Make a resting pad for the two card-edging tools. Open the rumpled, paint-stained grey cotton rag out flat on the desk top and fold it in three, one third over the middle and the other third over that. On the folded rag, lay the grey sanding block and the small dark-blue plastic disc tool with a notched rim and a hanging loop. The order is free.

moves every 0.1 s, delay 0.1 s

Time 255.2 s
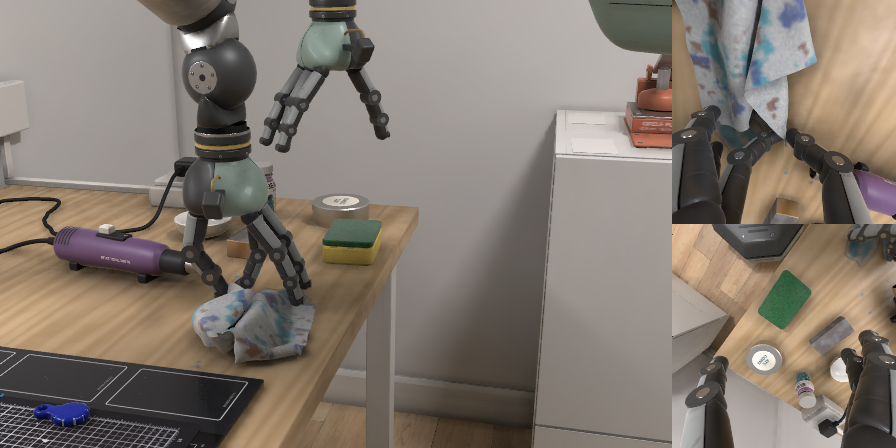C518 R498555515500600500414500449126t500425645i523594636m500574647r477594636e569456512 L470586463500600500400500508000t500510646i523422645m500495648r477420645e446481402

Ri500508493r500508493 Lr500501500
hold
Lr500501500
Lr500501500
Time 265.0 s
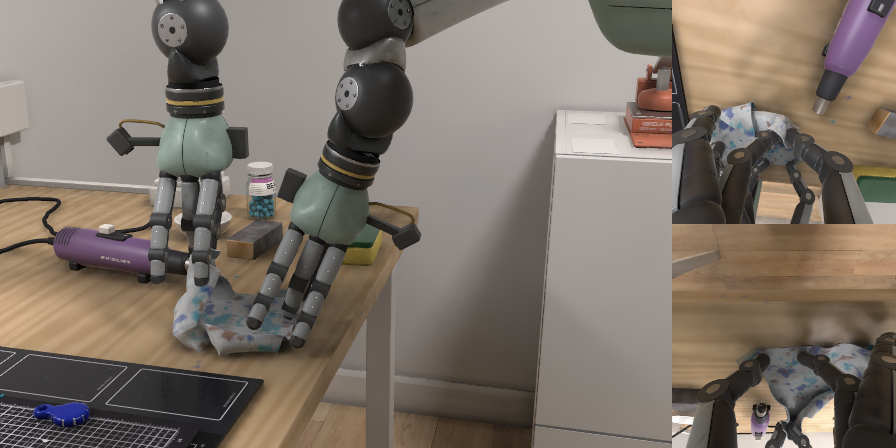C518 R489587455465594507482501402030t500475644i523601631m500522646r477601631e563497501 L463574461501600500517500598000t500510646i523423645m500495648r477422645e445473397

hold
Rt500499500i500502498r500502498
Rt500502500i500501499m500496499r500501499
Rt500505499i500498501m500491498r500498501
Rt500506499i500495504m500490497r500495504
Rt500506499i500494505m500493498r500494505
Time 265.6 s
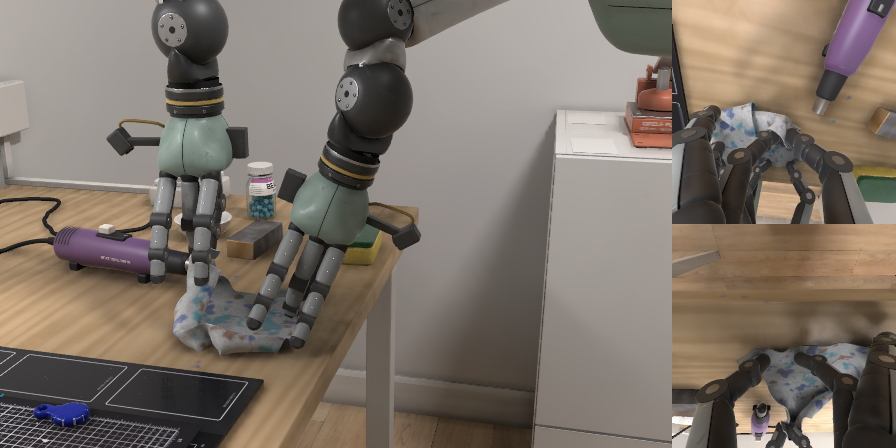C518 R489588456465594507482501402021t500476644i523596635m500515645r477596635e563497501 L463574461501600500517500598000t500510646i523423645m500495648r477422645e445473397

Rt500504500i500496503m500498500r500496503
Rt500502500i500499500m500502501r500499500
Ri500502498m500503502r500502498
Ri500502498r500502498
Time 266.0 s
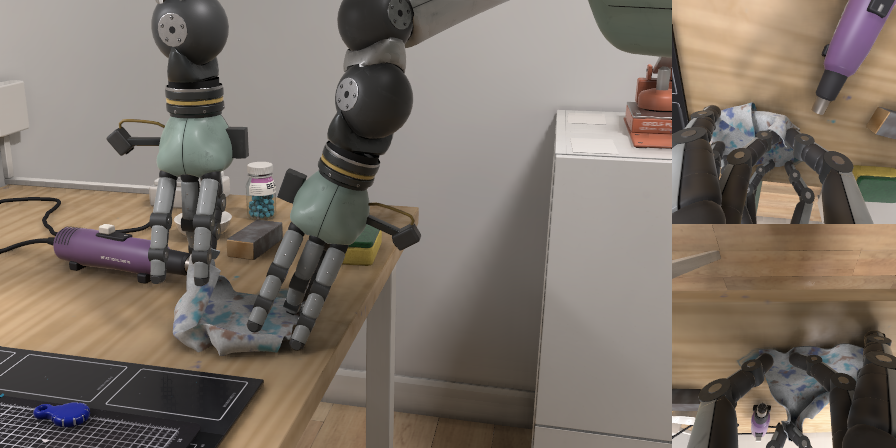C518 R489588456465594507482501402018t500479644i523592638m500514645r477592638e563497501 L463574461501600500517500598000t500510646i523423645m500495648r477422645e445473397

Rt500500501i500501499m500502501r500501499
Ri500501499r500501499
Ri500503498m500502501r500503498
Ri500504497r500504497
Ri500504497r500504497
hold
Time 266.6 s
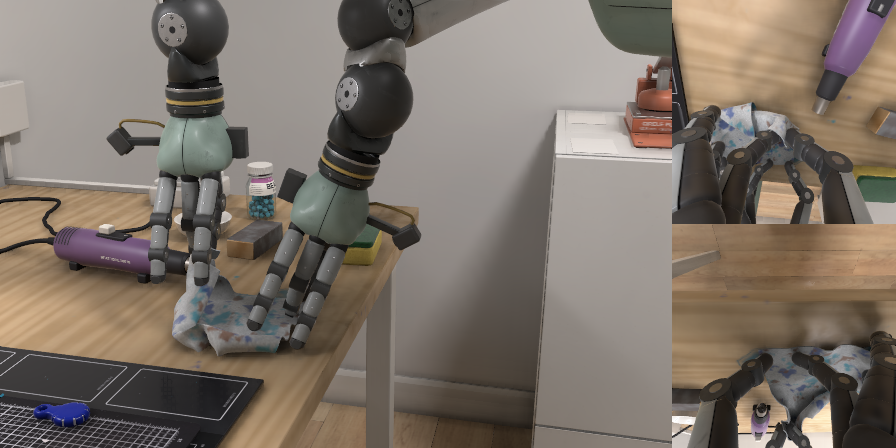C518 R489587456465594507482501402021t500478644i523596634m500517646r477596634e563497501 L463574461501600500517500598000t500510646i523423645m500495648r477422645e445473397

Ri500503498r500503498
hold
Ri500501499r500501499
Ri500501499r500501499
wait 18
Rt500502500m500498500
Rt500506498i500497502m500492497r500497502
Rt500511497i500494505m500485494r500494505
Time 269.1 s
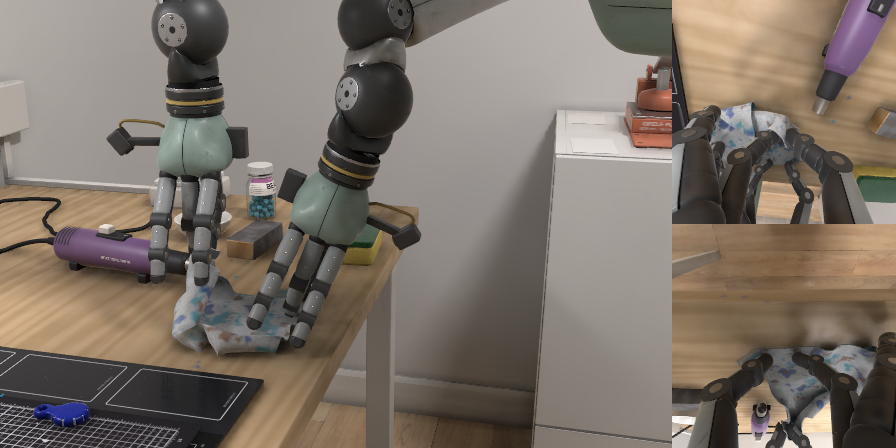C518 R489587456465594507482501402020t500478645i523600631m500516646r477600631e563497501 L463574461501600500517500598000t500510646i523423645m500495648r477422645e445473397

Rt500513496i500494505m500484493r500494505
R502501499t500511497i500494505r500494505
R502501500t500508498i500493505m500493498r500493505
Rt500508498i500494504r500494504
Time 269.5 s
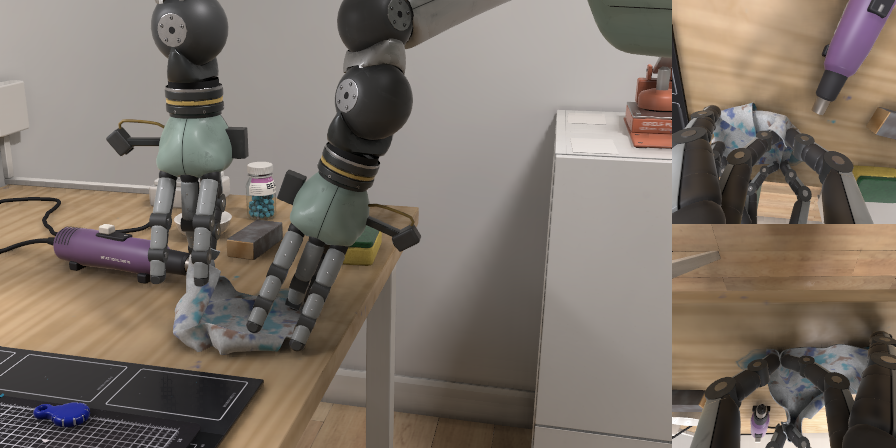C518 R489588456465594507482501402000t500487642i523594637m500504641r477594637e563497501 L463574461501600500517500598000t500510646i523423645m500495648r477422645e445473397

Rm500492497
R501502500t500509497i500495503m500491496r500495503
Ri500495503r500495503
Ri500495503
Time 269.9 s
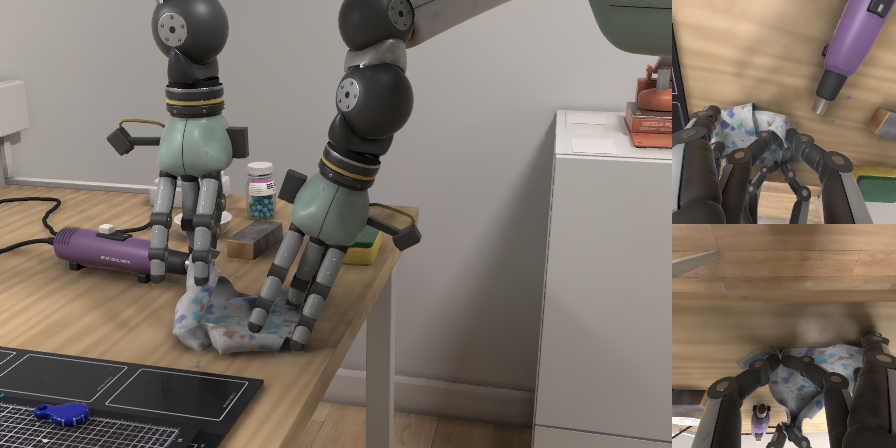C518 R489588456465594507482501402000t500487643i523589640m500504642r477586641e563497501 L463574461501600500517500598000t500510646i523423645m500495648r477422645e445473397

Ri500495503r500497502
hold
R501501500
hold
R501502500r500501499
hold
Rr500500499
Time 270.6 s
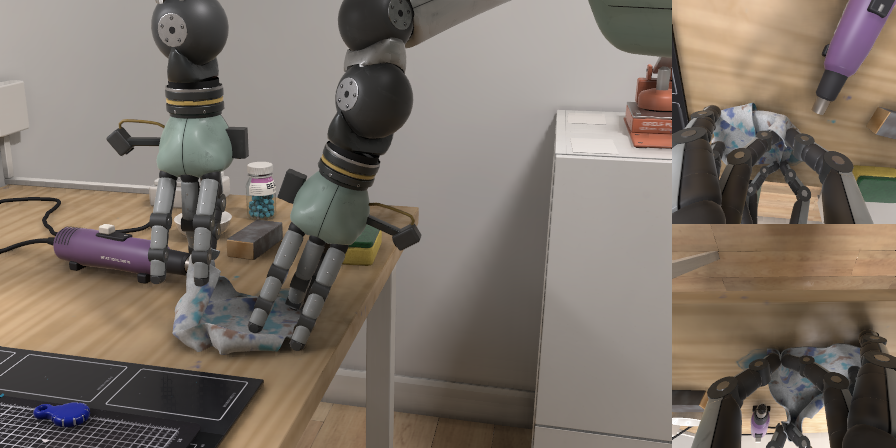C518 R489588456465594507482500402000t500487643i523588641m500505642r477583643e563497501 L463574461501600500517500598000t500510646i523423645m500495648r477422645e445473397

Rr500498501
Rr500496502
Rr500496502
hold
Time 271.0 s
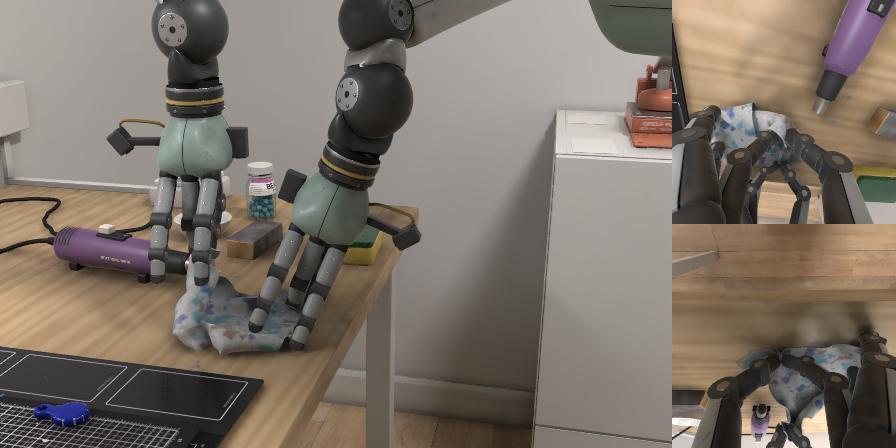C518 R489588456465594507482500402000t500487643i523588641m500505642r477580644e563497501 L463574461501600500517500598000t500510646i523423645m500495648r477422645e445473397

Rr500498501
Rr500498501
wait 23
R502499500 L501497500
R502496500 L501495500
R502493500m500490496 L501493500
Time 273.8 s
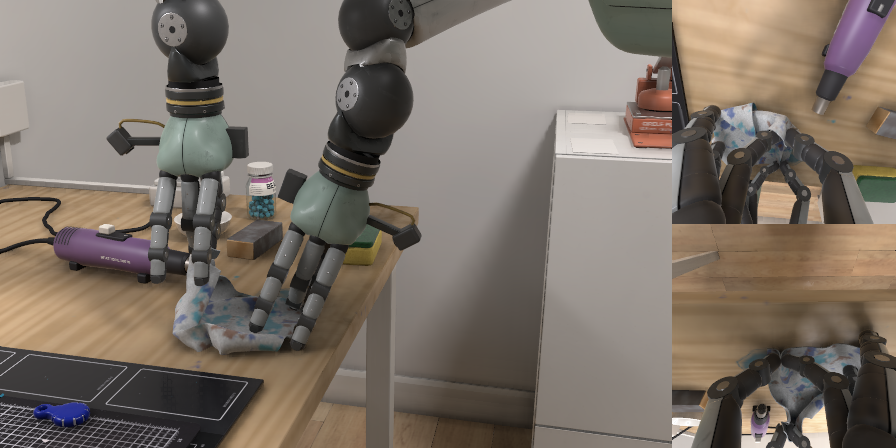C518 R489588455465594506482500402000t500487643i523587641m500505642r477578645e563497501 L463574461501600500517500598000t500510646i523423645m500495648r477422645e445473397

R503491500i500497501 L502493501500500501500
R503490500t500505498i500498501m500495499 L502492501
R503489500t500503500i500497501m500499501 L501492501500501501500
R503488499500500501500i500497501r500500499 L501492501
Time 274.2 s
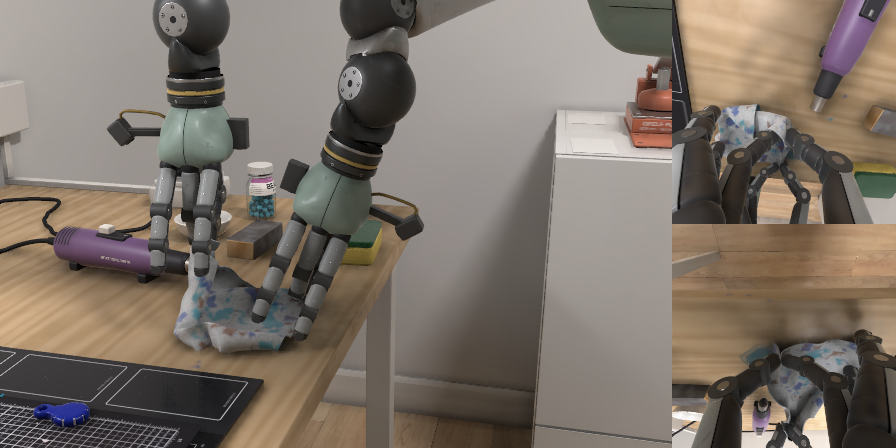C518 R490584456465594507482500402000t500487644i523583643m500505643r477578645e564495503 L463571462500600500517500598000t500510646i523423645m500495648r477422645e445472397

R503489499r500501499 L502492502
R503488501t500504498m500497499r500502499 L502491502
R504488501m500496499 L502491502500501500500
R504488502 L503491502
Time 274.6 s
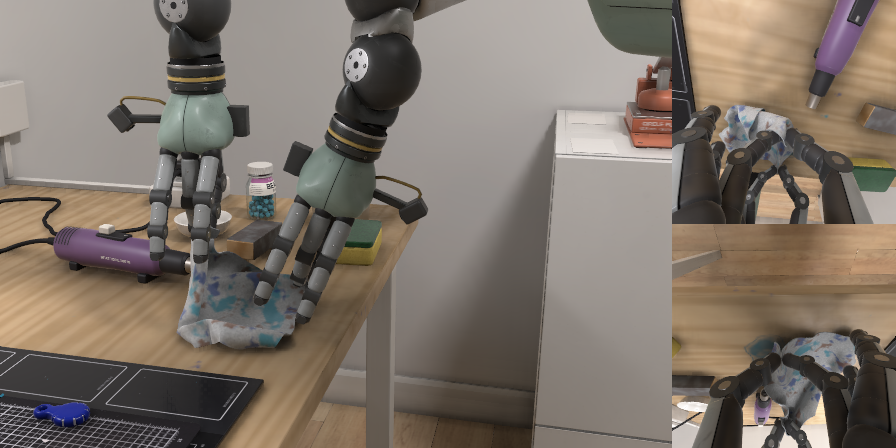C518 R490579456464593507482500402000t500488644i523580644m500506644r477579644e564493504 L463568463500600500518500598000t500510646i523423645m500495648r477422645e445471397

R505487502500500501500t500504499 L503491503e500492504
R505486502499500501500 L503490504e500489505
R505486502 L503489504500501500500e501490506
R506487502 L503490503e501492505
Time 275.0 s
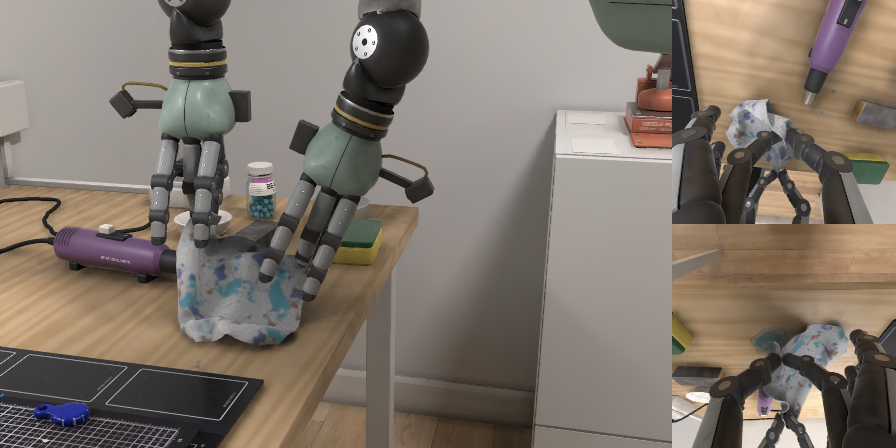C518 R492574457464593506482499402000t500488644i523580644m500506645r477580644e565491506 L464564464500600500519500598000t500510646i523423645m500495648r477422645e445468398

R506486502499500501500t500505498m500495498 L503489504e501491505
R506486503 L504489504500501500500e501491506
R507486503500500501500 L504489504e501491506
R507486503500500501500 L504490504e501491506
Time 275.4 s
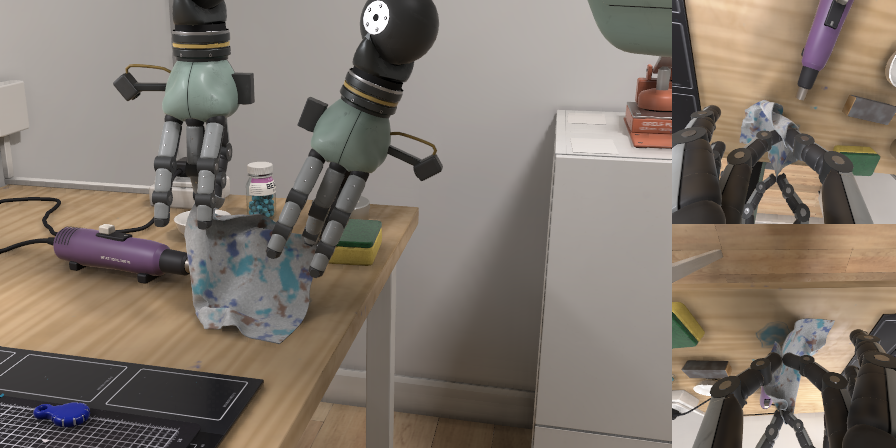C518 R494568458463593505482498402000t500488644i523580644m500506645r477580644e567487510 L465560466500600500521500598000t500510646i523423645m500495648r477422645e445463401

R507487503499500501500 L504490504e502491506
R507487503e504487508 L504489504500501500500e502490506
R507486504e502478507 L504488504e502491506
R506486503499500501500e503481507 L504488504e502492506
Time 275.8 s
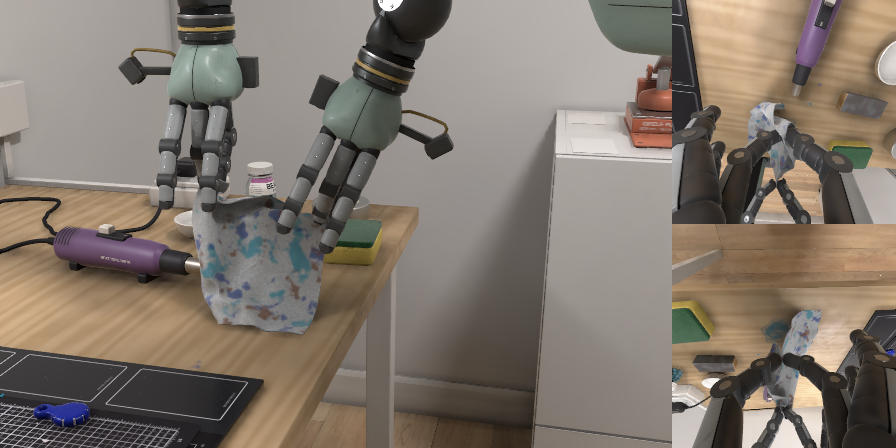C518 R497562460462592504482497402000t500488644i523580644m500506645r477580644e569481513 L466555468500600500521500598000t500510646i523423645m500495648r477422645e446458403

R506487502 L504490503500501500500
R506486503 L503489504
R506486504e504486506 L503489504e502491506
R505486504499499501500e504482506 L503489504e503488506
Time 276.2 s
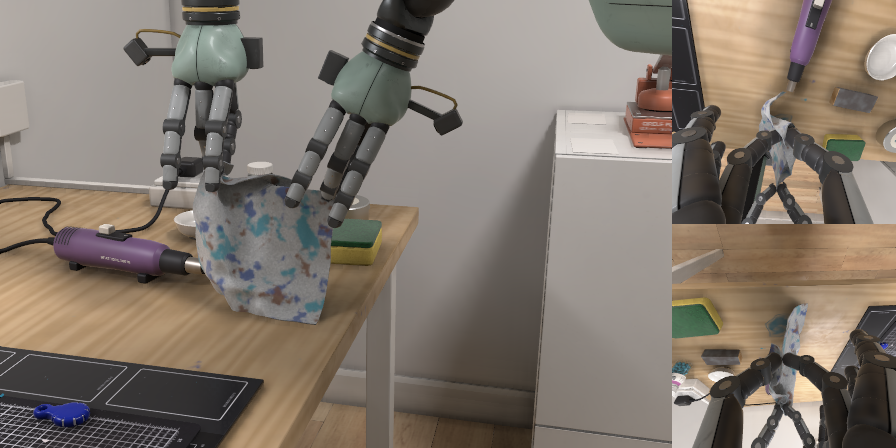C518 R499557461461592503482496402000t500488644i523580644m500506645r477580644e571476516 L467551470500600500522500597000t500510646i523423645m500495648r477422645e447455404

R505486503e505483506 L503490504500501500500e503489506
R506487503e504489505 L504491503
R505487503e505491505 L503490504e501497503
R505489503499500500500e505490504 L503490503e502496504
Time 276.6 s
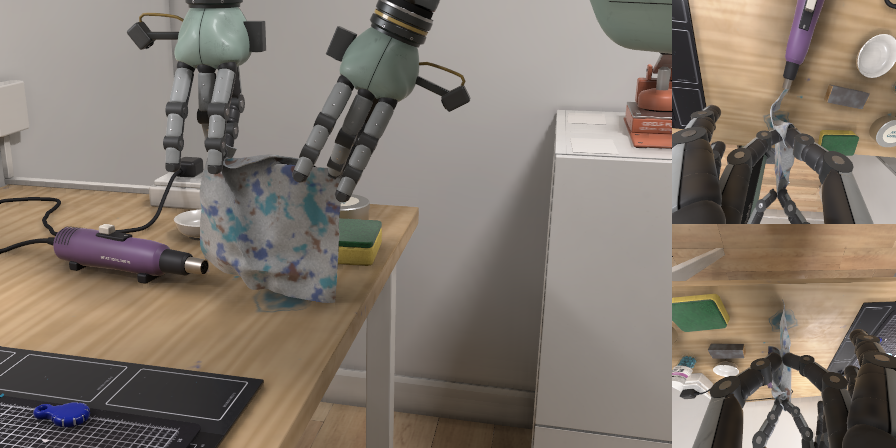C518 R501551463460592502483495402000t500488644i523580644m500506645r477580644e573470518 L468547471500600500523500597000t500510646i523423645m500495648r477422645e448452406

R504488504e505486504 L503490504500501501500
R504488504e506485504 L503491504
R505490503e505487503 L503492503
R504490502e505491504 L503492502e502494503
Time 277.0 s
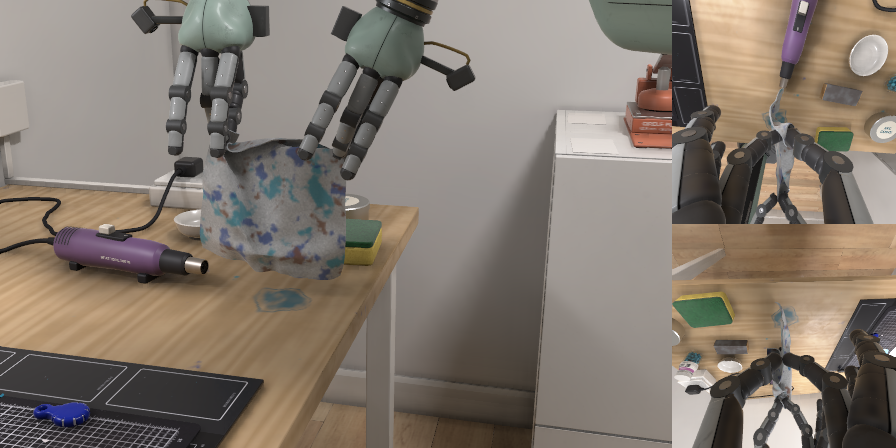C518 R502546465460592501483494402000t500488644i523580644m500506645r477580644e575464520 L469544473499600500524500597000t500510646i523423645m500495648r477422645e448450407

R503490503499500501500e505493504 L502492503e502490504
R503492503 L503494502500501500500e503491504
R503492503 L503494502e503492504
R503492502 L502495502e502494503
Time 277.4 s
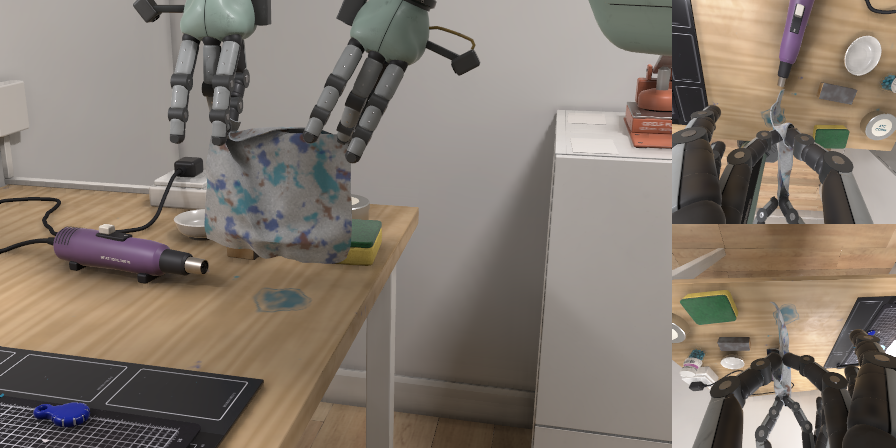C518 R503543466459591500483493402000t500488644i523580644m500506645r477580644e577461521 L469541474499600500525500597000t500510646i523423645m500495648r477422645e450446408

R503493502 L502495502
R502496501
hold
hold
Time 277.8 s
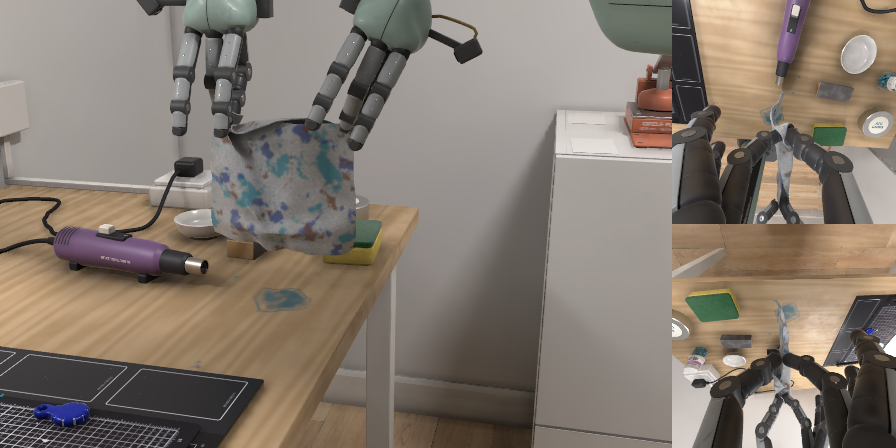C518 R503540467459591500483493402000t500488644i523580644m500506645r477580644e578460522 L470540475499600500525500597000t500510646i523423645m500495648r477422645e450445408

hold
hold
hold
hold
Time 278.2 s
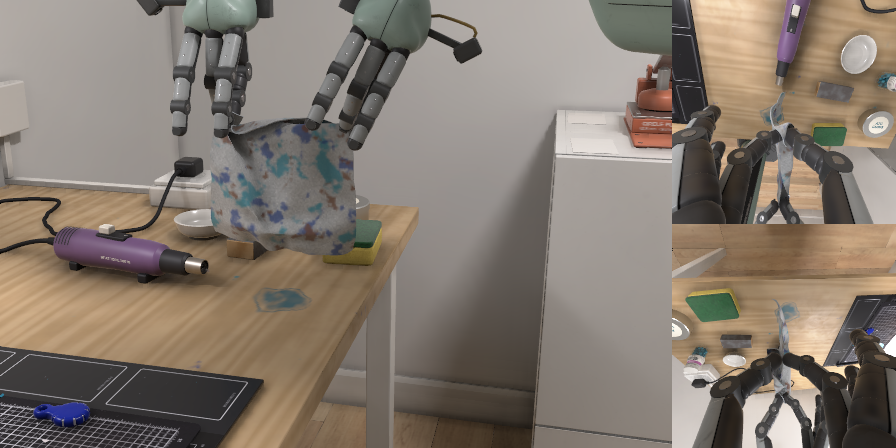C518 R503541467459591500483493402000t500488644i523580644m500506645r477580644e578460522 L470540475499600500525500597000t500510646i523423645m500495648r477422645e450445408

hold
hold
hold
hold
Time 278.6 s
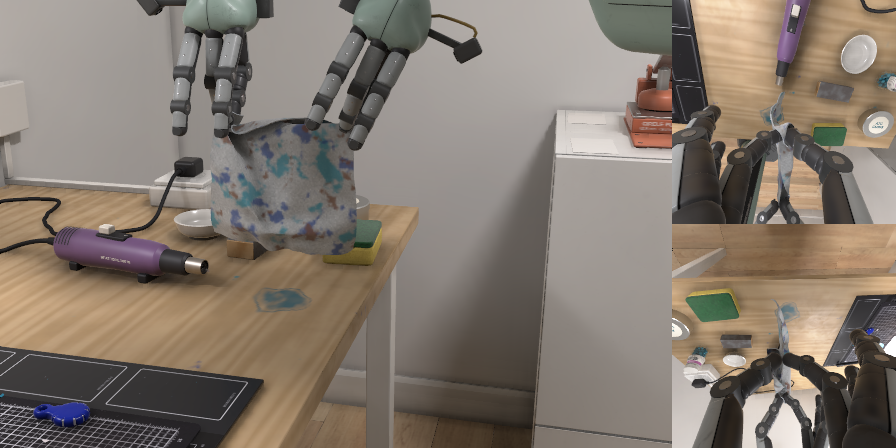C518 R503541467459591500483493402000t500488644i523580644m500506645r477580644e578460522 L470540475499600500525500597000t500510646i523423645m500495648r477422645e450445408

hold
hold
hold
hold
hold
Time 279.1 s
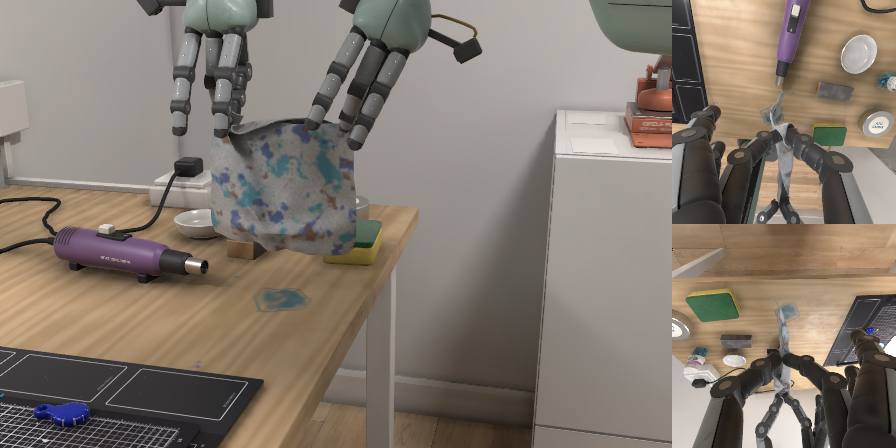C518 R503541467459591500483493402000t500488644i523580644m500506645r477580644e578460522 L470540475499600500525500597000t500510646i523423645m500495648r477422645e450445408

hold
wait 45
R502500500e500500501 Le499498503
Re500499501 Le499495504
Re500497501 L501500500e499493505
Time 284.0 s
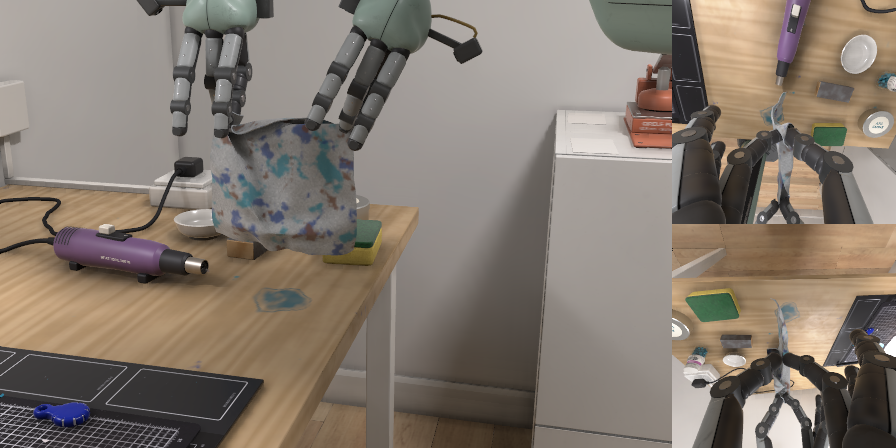C518 R503540467459591500483493402000t500488644i523580644m500506645r477580644e578459522 L470539475500600500525500597000t500510645i523423645m500495648r477422645e450444409

R501500499e499496501 Le499493505
Re499494501 Le498491505
Re499494501 Le498490506
Re500494501 Le499489506
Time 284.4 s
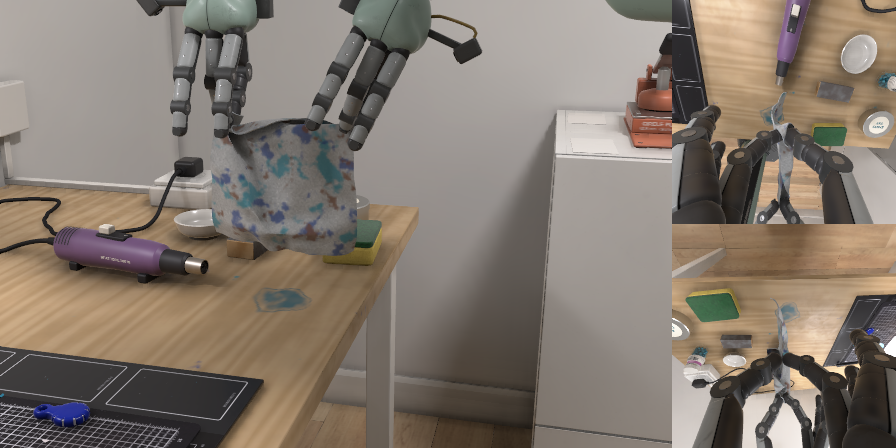C518 R503541467459591500483493402000t500488644i523580644m500506645r477580644e577457522 L470540475500600500525500597000t500510645i523423645m500495648r477422645e449440411

Re500494501 Le499490506
Re500494500 Le499491506
Re500493500 Le499490506
Re500494500 L502499499e499492505
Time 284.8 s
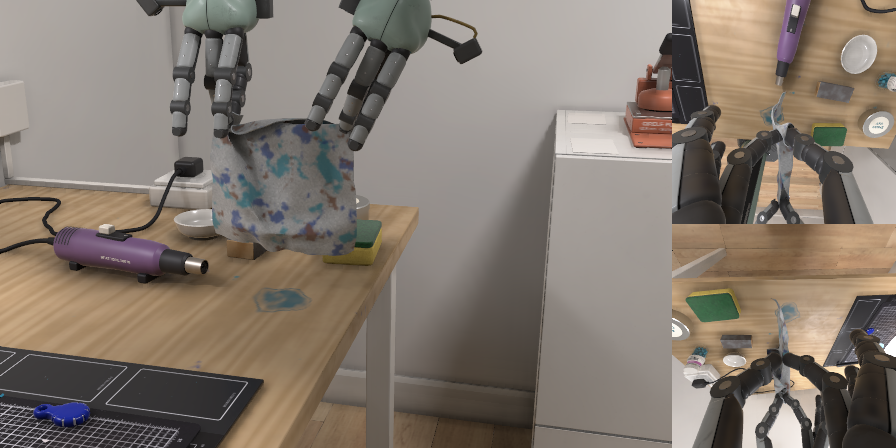C518 R503541467459591500483493402000t500488644i523580644m500506645r477580644e576454522 L470540475500600500525500597000t500510645i523423645m500495648r477422645e448435413

Re501496500 Le500494504
R502498499e501497501 L501498500e500495503
R502498500e501498501 Le500497502
hold
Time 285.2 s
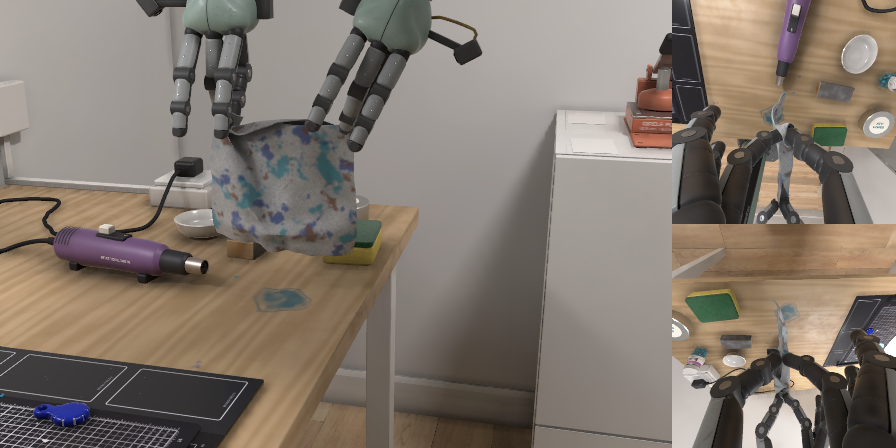C518 R503541467459591500483493402000t500488644i523580644m500506645r477580644e576452522 L469540475500600500525500597000t500510645i523423645m500495648r477422645e448433414

hold
hold
hold
hold
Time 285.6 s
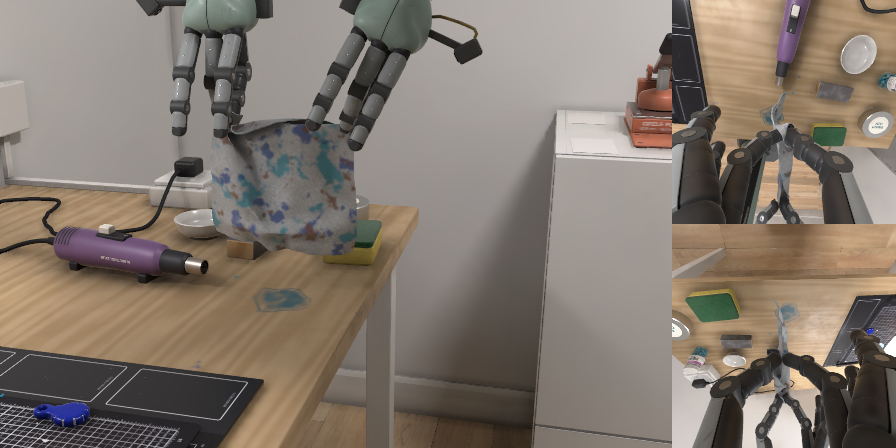C518 R503541467459591500483493402000t500488644i523580644m500506645r477580644e576452522 L469540475500600500525500597000t500510645i523423645m500495648r477422645e448433414

hold
hold
R500499497500500501500 L501499497500497500500
R500499494499499501500 L500499494499494500500
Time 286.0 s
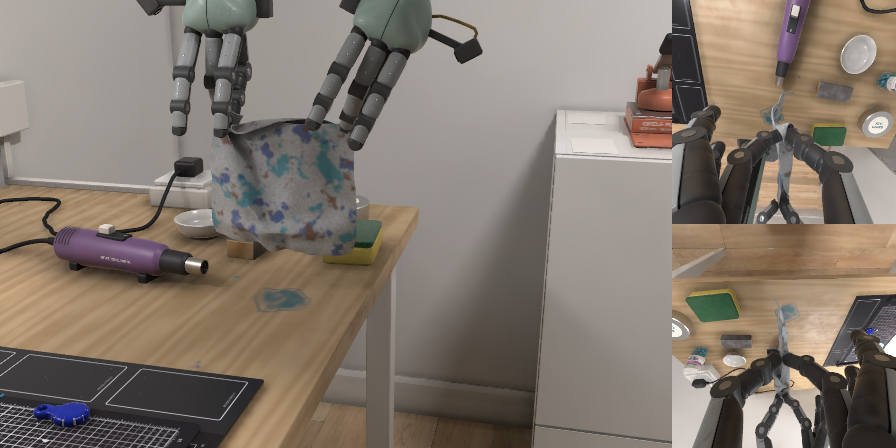C518 R503541467459591500483493402000t500488644i523580644m500506645r477580644e576452522 L469540475500600500524500597000t500510645i523423645m500495648r477422645e448433414

R500499491499499501500 L499499492499492500500
R499499491499499501500 L499498492500491500500
R499500490499499502500 L499498491500490500500
R499500490499499502500 L499499491499490501500
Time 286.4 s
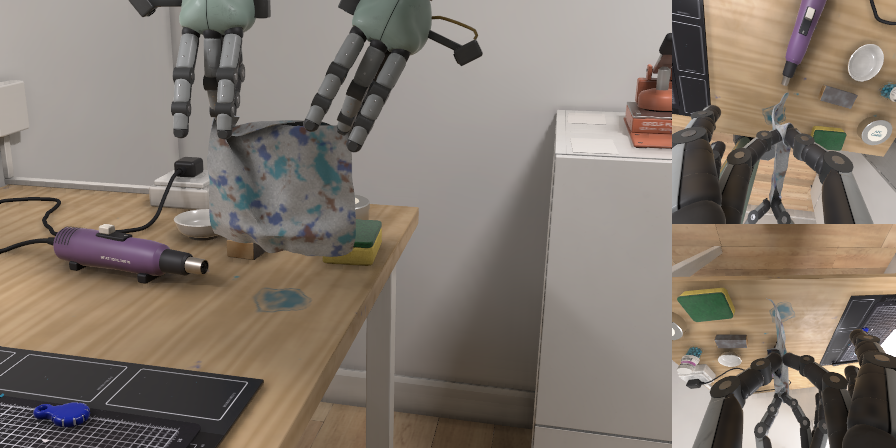C518 R503541464458591499484491402000t500488644i523580644m500506645r477580644e576453521 L469539472500600499514501599000t500510645i523423645m500495648r477422645e448433411

R500499490499499502500 L499499490499489501500
R499499490 L499499490499488500500
R499499488498499502500 L498499489499488500500
R498499487498499502500 L498499488499487500500
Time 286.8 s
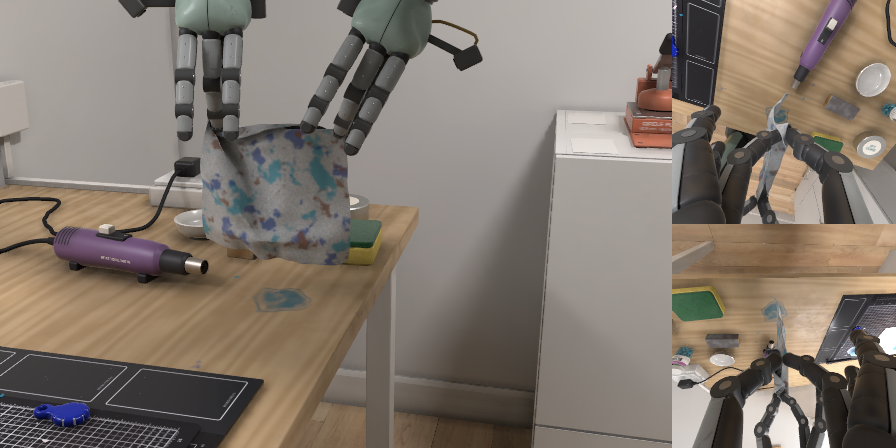C518 R501541459456590497486489402000t500488644i523580644m500506645r477580644e574455519 L468539468500600498495502600000t500510645i523423645m500495648r477422645e447435407

R498500488498499502500 L498499488499487500500
R498500487499499502500 L498499488498486500500
R499500487499499502500 L498500488498486501500
R499500487498498502500 L498500487499485501500e499500492
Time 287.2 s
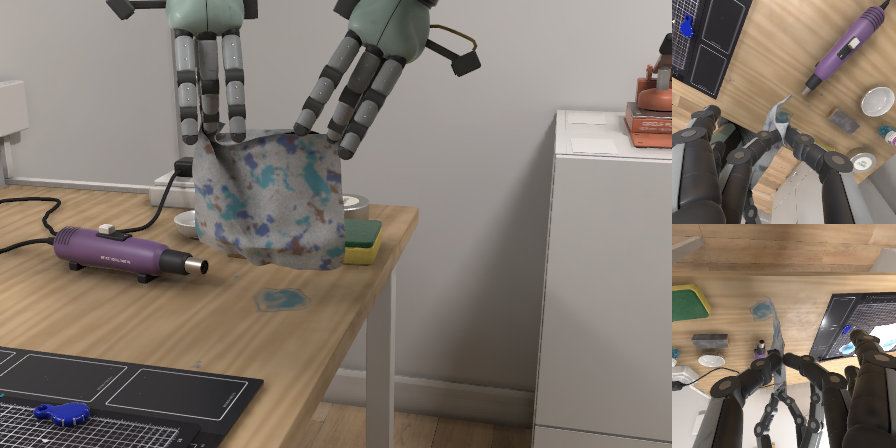C518 R500541453453588494488486402000t500488644i523580644m500506645r477580644e572457518 L466540463500600496475504597000t500510645i523423645m500495648r477422645e446436402

R498500486498498502500 L498500487499484500500
R498500485498499502500 L497499487499484500500
R498501485498499502500 L497500486498484500500
R497500485498498503500 L497499486499484501500
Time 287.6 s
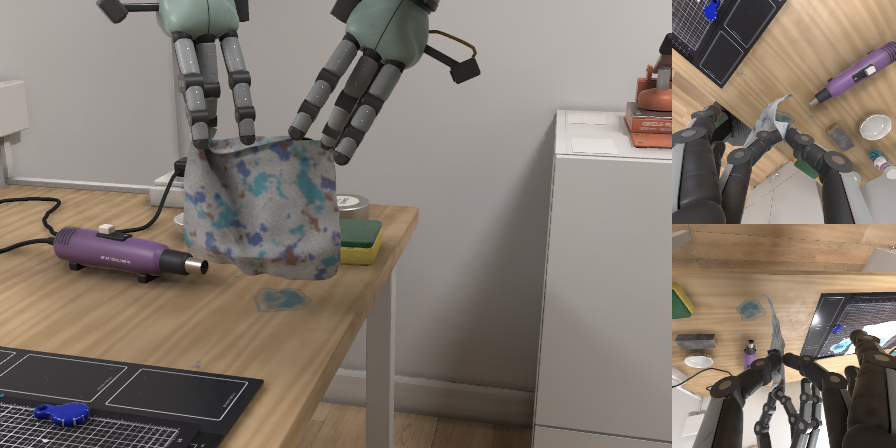C518 R498542447451587490490483402000t500488644i523580644m500506645r477580644e571459516 L464540457501600494453506588000t500510645i523423645m500495648r477422645e446437397

R498500485498498503500 L497500486499484501500
R498501484498499503500 L497500485498483500500
R498501484498499502500 L497500485498483500500
R498500485498498502500 L497500486499483501500
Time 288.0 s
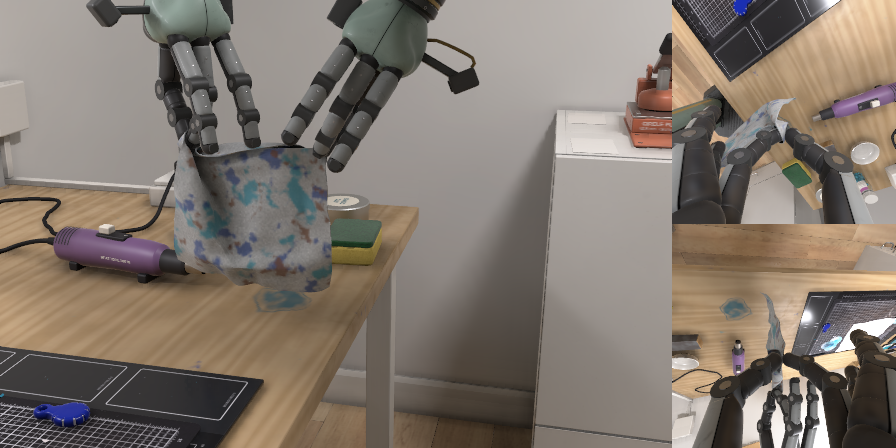C518 R497542440448584486493480402000t500488644i523580644m500506645r477580644e569462513 L463540451503600492432507573000t500510645i523423645m500495648r477422645e446439391

R497500485498498503500 L497500486499483501500
R498501486498498503500e496503495 L497499486498483501500
R498501485497498502500 L498499486498483502500e501501489
R497500486497498502500 L498500486498483502500e501500489
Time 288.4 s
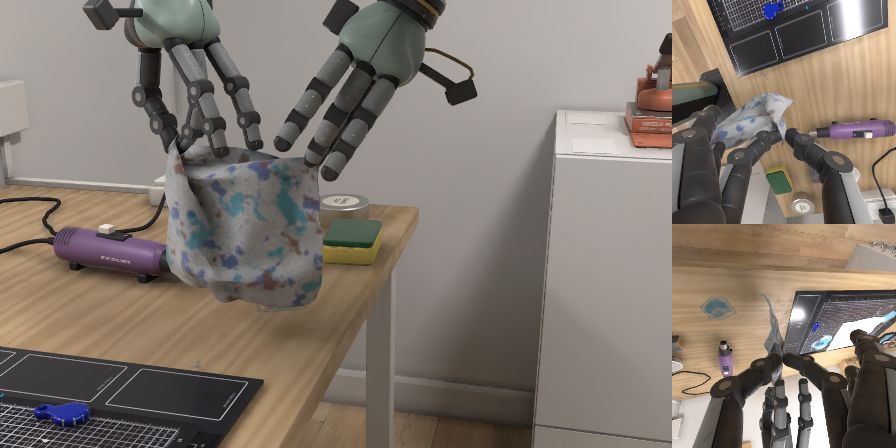C518 R495543434446582482497477403000t500488644i523580644m500506645r477580644e568464511 L461541445503600491415507553000t500510645i523423645m500495648r477422645e446441385

R497499485497498502500 L497500487499484502500e501502489
R498500485497498502500 L497500487498484502500
R498501486497498502500 L498500488498484501500
R498502486498498502500 L498501488499484501500
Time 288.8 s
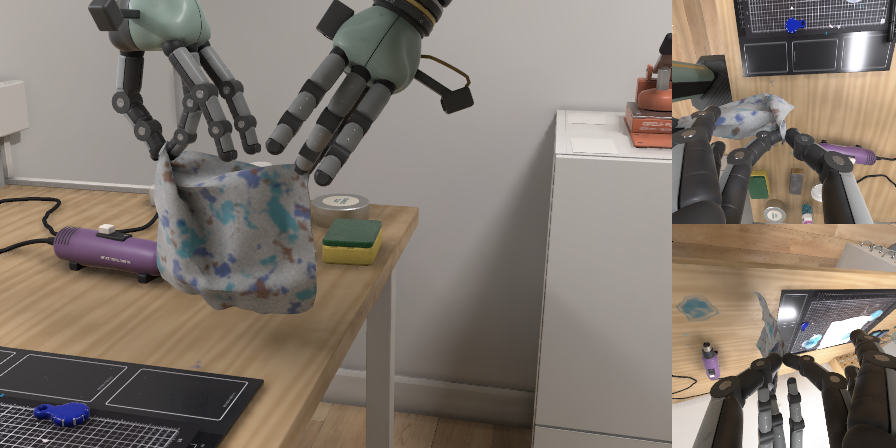C518 R493543427444580477500472404000t500488644i523580644m500506645r477580644e567466509 L459541439503599490405506530000t500510645i523423645m500495648r477422645e447442380

R498501487498498502500 L497501488499485502500
R498501487497498502500 L497501487498485502500
R498501488497498502500 L498501488499485501500
R499502488498498502500 L498501489499486501500
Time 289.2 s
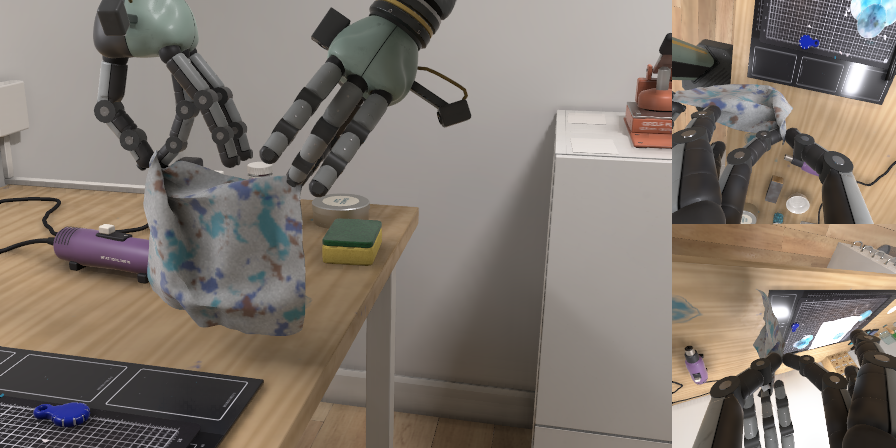C518 R492544422443577472504469405000t500488644i523580644m500506645r477580644e566469508 L457542434504599488400504507000t500510645i523423645m500495648r477422645e448444375

R499502488498498502500e499510496 L497501488499487502500
R499502489498498502500e501514497 L497501488499487502500
R498502490498499502500e503516497 L498501489499488501500e502502492
R499502491498499502500e503514496 L498502490498488501500
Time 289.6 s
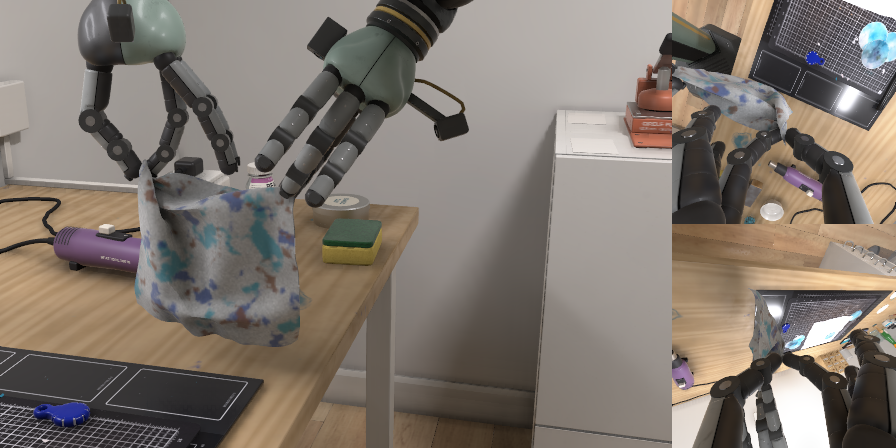C518 R491545417442575469507466406000t500488644i523580644m500506645r477580644e566472506 L456543429504599488401503489000t500510645i523423645m500495648r477422645e449446370

R499502492498499502500e502510497 L498502490499489501500
R499502493498499501500e500507496 L498503489499490501500
R500504493e500509495 L498502489499491501500
R500505493e501512494 L498503489499492501500
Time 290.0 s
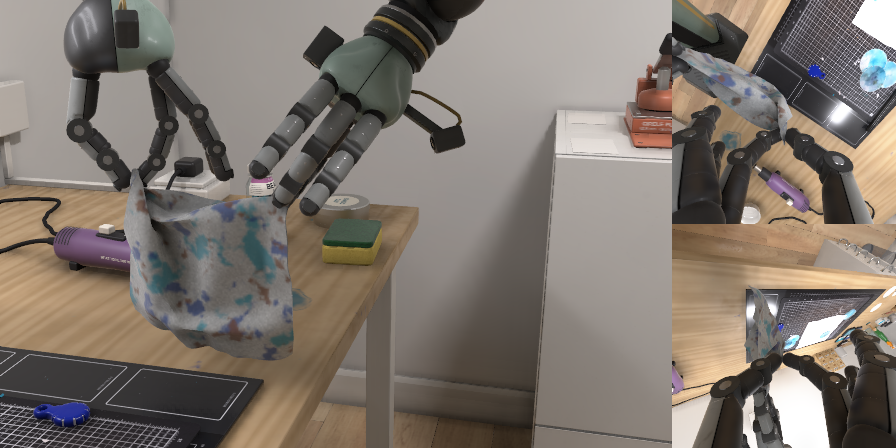C518 R490547413441573465509464407000t500488644i523580644m500506645r477580644e567478505 L454544424505599487404501471000t500510645i523423645m500495648r477422645e450448366

R500506494e502514494 L498507490
R500506495e502513494 L498510491
R501504497e502509496 L499506494
L500501499
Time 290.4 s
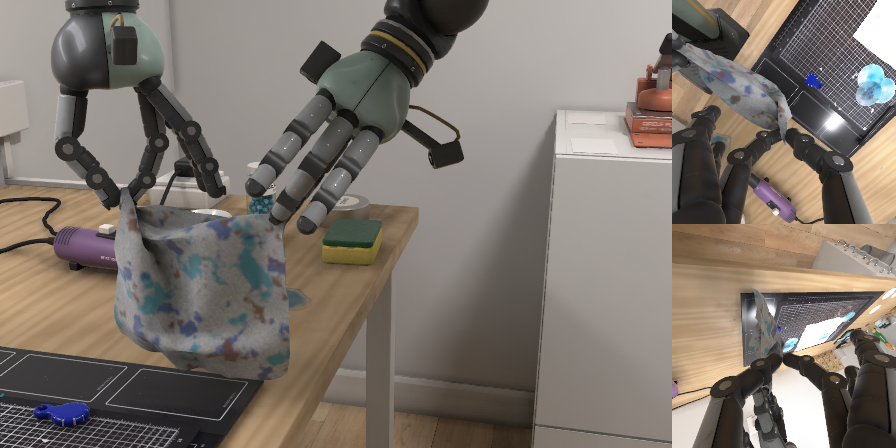C518 R489549411441573465509464407000t500488644i523580644m500506645r477580644e568483503 L453548420505599486406500466000t500510646i523423645m500495648r477422645e451449363

hold
hold
hold
R501499499
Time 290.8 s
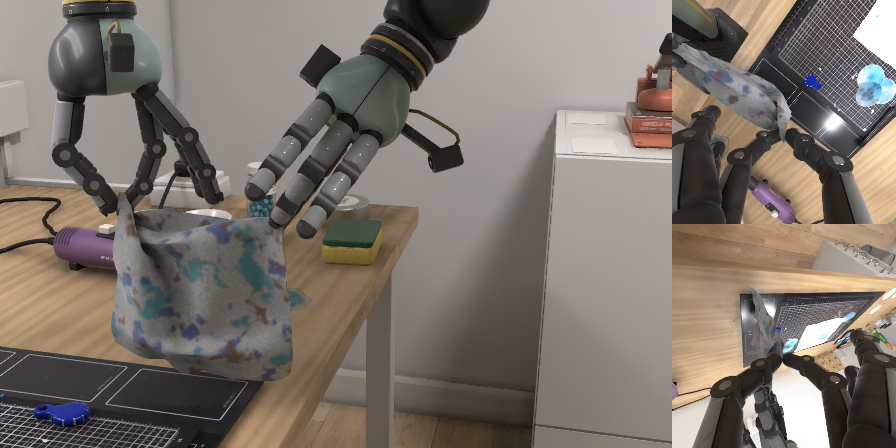C518 R489550411441573465509464407000t500488644i523580644m500506645r477580644e569483503 L453548420505599487406500466000t500510646i523423645m500495648r477422645e451449364

hold
hold
hold
hold
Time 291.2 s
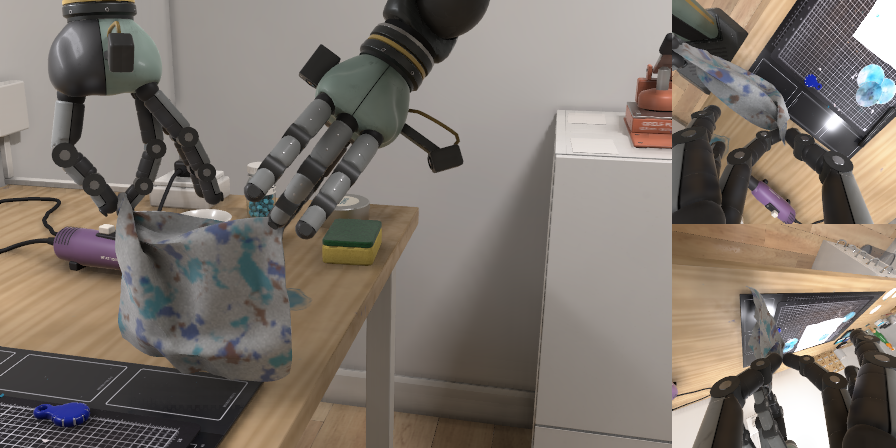C518 R489550411441573465509464407000t500488644i523580644m500506645r477580644e568483502 L453548420505599487406500466000t500510646i523423645m500495648r477422645e451449363

hold
hold
hold
L501499499
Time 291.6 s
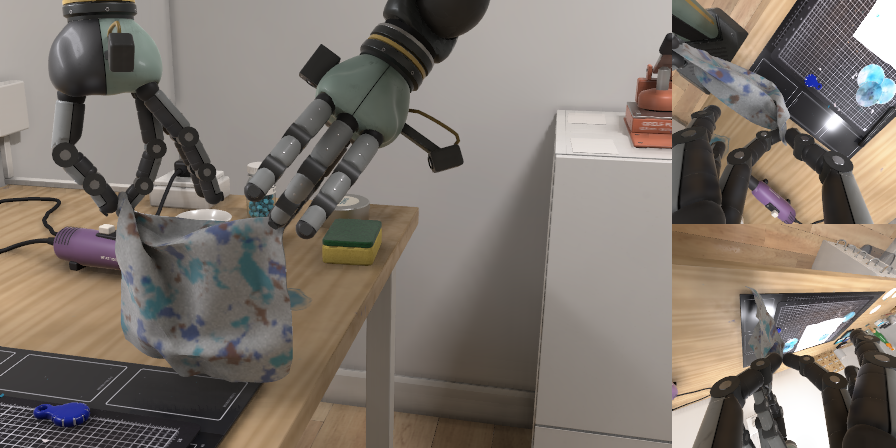C518 R489550411441573465509464407000t500488644i523580644m500506645r477580644e568483502 L453548420505599487406500466000t500510646i523423645m500495648r477422645e451449363

hold
hold
hold
hold
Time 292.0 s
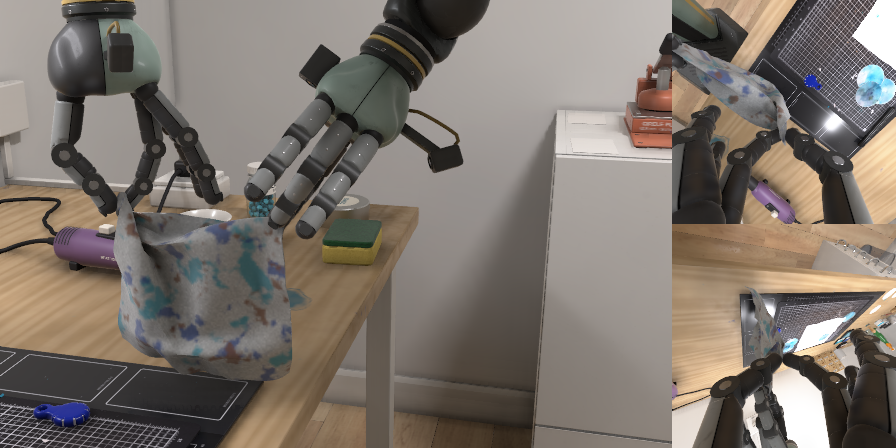C518 R489550411441573465509464407000t500488644i523580644m500506645r477580644e568483502 L453548420505599487406500466000t500510646i523423645m500495648r477422645e451449363

hold
hold
hold
hold
